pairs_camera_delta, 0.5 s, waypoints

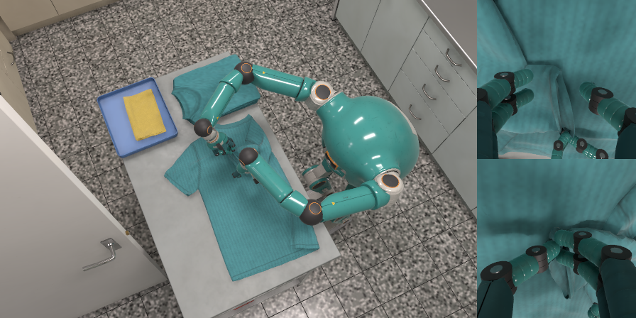R -46 -34 1935, 39 37 84, 82 -56 -13, 0, tips 0 -5 143, 12 6 145, -12 6 145. L 35 54 1866, -1 26 96, -91 41 -12, 48, tips 0 33 146, 12 -32 147, -12 -32 147. Base. Camera 1794, -1 -40 -92

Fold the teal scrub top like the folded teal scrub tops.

R: position x=+0 y=+0 z=+0 grip=+1 thumb thumb_x=+0 thumb_y=+11 thumb_z=-6 index index_x=+0 index_y=-9 index_z=-4 middle middle_x=+0 middle_y=-9 middle_z=-4 | L: position x=+23 y=-41 z=-47 rotation rx=-2.9 ry=-1.7 rz=+0.6 grip=+30 thumb thumb_x=+0 thumb_y=+17 thumb_z=+0 index index_x=+0 index_y=-18 index_z=+0 middle middle_x=+0 middle_y=-18 middle_z=+0
